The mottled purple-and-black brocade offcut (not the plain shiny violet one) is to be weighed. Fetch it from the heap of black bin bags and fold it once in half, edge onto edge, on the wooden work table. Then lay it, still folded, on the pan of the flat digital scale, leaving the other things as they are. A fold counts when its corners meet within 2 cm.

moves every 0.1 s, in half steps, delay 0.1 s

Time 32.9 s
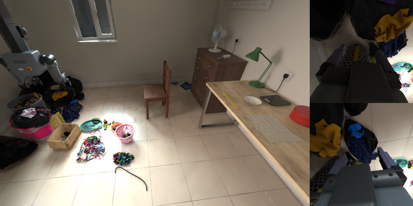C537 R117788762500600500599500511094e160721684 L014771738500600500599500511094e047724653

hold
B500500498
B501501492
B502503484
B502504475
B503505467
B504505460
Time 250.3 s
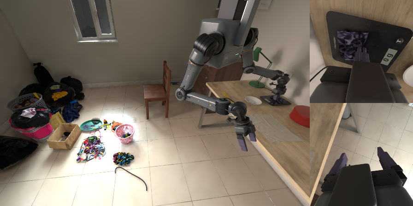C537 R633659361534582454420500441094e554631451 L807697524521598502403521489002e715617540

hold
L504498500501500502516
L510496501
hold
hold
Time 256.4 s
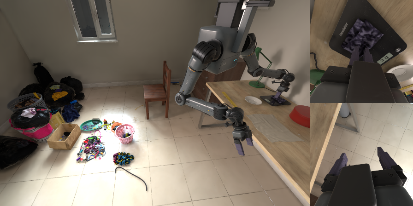C537 R633669361534582454419500441094e554640451 L811693529501600500416501445018e727621531

L501510502
L501514502
L500516500502500499500
L499514498
L499510498
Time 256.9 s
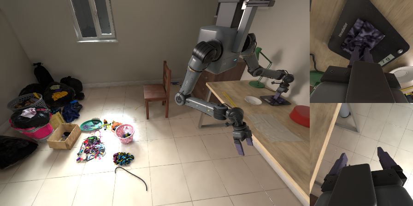C537 R633669361534582454420500441094e554641451 L811696529501600501416501445018e727621532

L500506500
hold
hold
hold
hold
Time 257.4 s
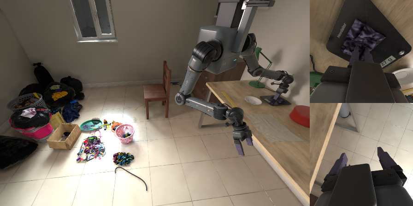C537 R633669361534582454419500441094e554641451 L811697529501600501416501445018e727621532

L500504500
L500506500
L500506500
L501508502500498500508
L504506503
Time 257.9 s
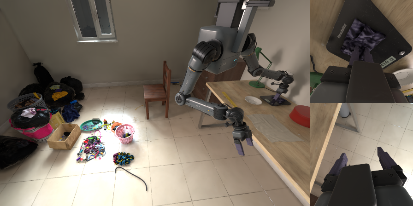C537 R633669361534582454419500441094e554640451 L812698529501600501417501445018e728620532

L505506504501500502516
L505506504
L505506504500500500515
L505506504
L502508503
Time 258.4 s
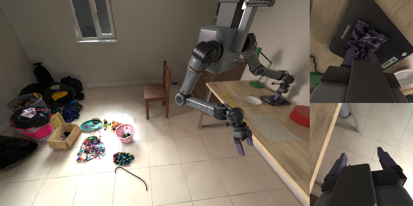C537 R633669361534582454420500441094e554640451 L814698530501600500417501445042e731617532

hold
L498506501
hold
hold
hold
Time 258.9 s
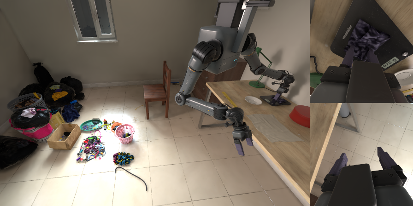C537 R633669361534582454419500441094e554641451 L814698530500600500417501445042e731617532

L497492499
L496484500
L498474501
L498466501500502500490
L496462497500504500476
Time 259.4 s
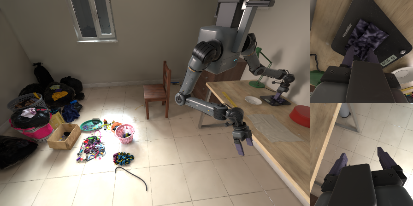C537 R633669361534582454419500441094e554641451 L814693530501600501417501445042e729619532

L493468495500508500500
L485478490500518500500
L478486485501526502500
L472490483501532502500
L474492482500532500500
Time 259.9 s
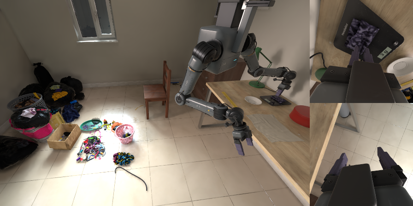C537 R633669361534582454419500441094e554641451 L810686528501600501409501459018e726622529

L474492482498532501500
L474492482499530503500
L478494485501526502500
L483496489501520502500
L490496494500512500500
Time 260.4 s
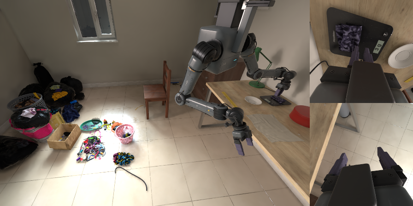C537 R633669361534582454419500441094e554640451 L803684523501600501401501486018e723626524

hold
hold
hold
L510504492499496503512
L517510486499492503500
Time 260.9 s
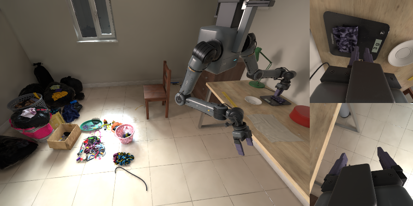C537 R633669361534582454420500441094e554641451 L803684522500600500401500488018e723625523

L524512482500490500500
L528516480500488500500
L529518477498486501500
L527516478498486501500
L518518488500490500500
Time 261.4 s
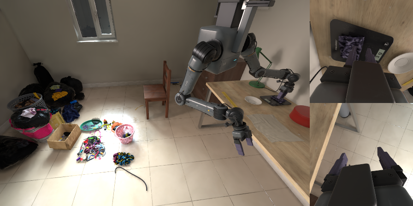C537 R633669361534582454419500441094e554641451 L810689517498600500403498476030e729620526

L509520495
L503520498
L502520499
L501516502
L501512502
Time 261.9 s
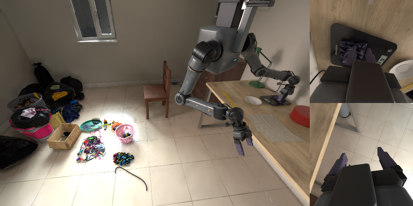C537 R633669361534582454420500441094e554641451 L811694516498600500403499474030e731618527

L500508500
hold
L500500500
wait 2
L503502501
L505504502
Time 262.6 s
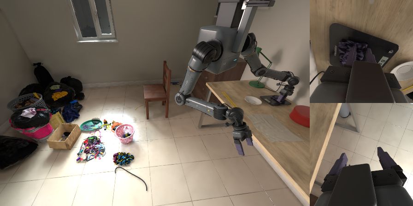C537 R633669361534582454420500441094e554641451 L812695516499600500403499475030e731618527

L506504503499502498500
L508504502
L508506502
L510504501
L510502501502500499500
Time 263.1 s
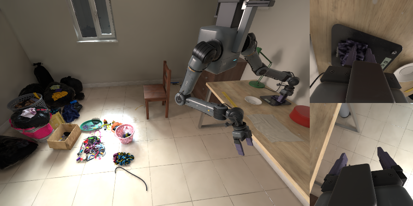C537 R633669361534582454420500441094e554641451 L814696517499600499403499475030e733616528

L509502504
L506504503
L504504500
hold
hold
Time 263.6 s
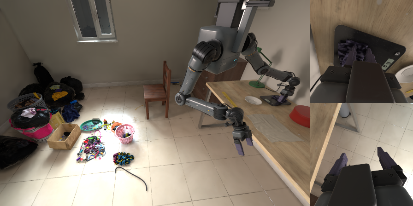C537 R633669361534582454419500441094e554640451 L816697517500600500403500475030e735614527

hold
L496500500
L490500499
L486502496
L484502495
L483500498
